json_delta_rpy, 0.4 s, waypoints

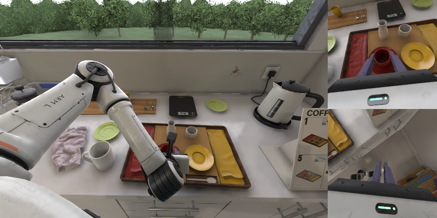R 326 -302 148, 14 -5 -99, -31 -95 0, 10. L 425 157 54, 66 28 -70, 39 -92 0, 56. Base. Head 26 39. Camera 147 37 525, 70 34 -63, 44 -90 0

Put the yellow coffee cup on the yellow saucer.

{"right": {"position": {"x": 1.0, "y": 0.7, "z": 0.2}, "rotation": {"roll": 0.0, "pitch": 0.0, "yaw": -0.5}}, "left": {"position": {"x": 0.0, "y": 0.0, "z": 2.0}, "rotation": {"roll": 0.1, "pitch": 0.0, "yaw": 0.0}, "grip": 0.59}}
